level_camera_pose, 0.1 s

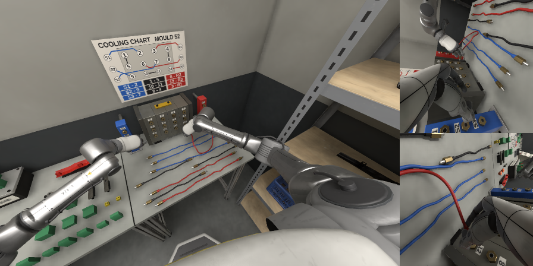R -65 634 619, -9 72 69, -82 34 -46, 0, tips 18 40 122, 19 63 124, 7 47 72, -11 45 64. L -339 566 442, -32 77 56, -87 0 -49, 12, tips 16 -31 122, 18 -71 124, 7 -47 80, -11 -43 71. Base. Camera 712, 0 73 69, 100 0 0
R484659405491572569418534454000t500500500i500500500m500500500r500500500 L415642360468577556413500451012t500500500i500500500m500500500r500500500 B500500500

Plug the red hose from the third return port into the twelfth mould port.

R483658406492572569418534454000t500504499i501496498r500500499 L415642360468577556413500451011
